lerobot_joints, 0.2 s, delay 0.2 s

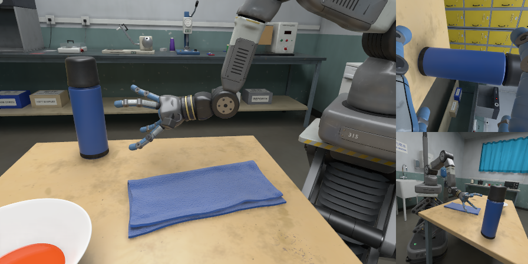R joints 55 61 105 -1 -63 46, 352 -474 129, 56 -80 -22, -49 -54 68, 126, tips 0 -74 121, 72 0 121, 0 88 115, -73 0 121. Torso joints 203. Camera 713 -5 337, -74 -55 -39, -60 80 2
{"j1.pos": 55.2, "j2.pos": 61.5, "j3.pos": 104.6, "j4.pos": -0.5, "j5.pos": -63.5, "j6.pos": 45.6, "grip.pos": 100, "thumb_x.pos": 0.0, "thumb_y.pos": -74.3, "thumb_z.pos": 120.9, "index_x.pos": 72.5, "index_y.pos": 0.0, "index_z.pos": 121.3, "middle_x.pos": 0.0, "middle_y.pos": 87.9, "middle_z.pos": 115.4, "ring_x.pos": -73.2, "ring_y.pos": 0.0, "ring_z.pos": 121.1, "t1.pos": 202.6}

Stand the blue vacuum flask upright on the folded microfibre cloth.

{"j1.pos": 59.3, "j2.pos": 72.7, "j3.pos": 89.9, "j4.pos": -0.7, "j5.pos": -72.2, "j6.pos": 44.4, "grip.pos": 100, "thumb_x.pos": 0.0, "thumb_y.pos": -82.4, "thumb_z.pos": 117.7, "index_x.pos": 82.6, "index_y.pos": 0.0, "index_z.pos": 117.8, "middle_x.pos": 0.0, "middle_y.pos": 93.9, "middle_z.pos": 109.4, "ring_x.pos": -82.8, "ring_y.pos": 0.0, "ring_z.pos": 117.7, "t1.pos": 202.6}
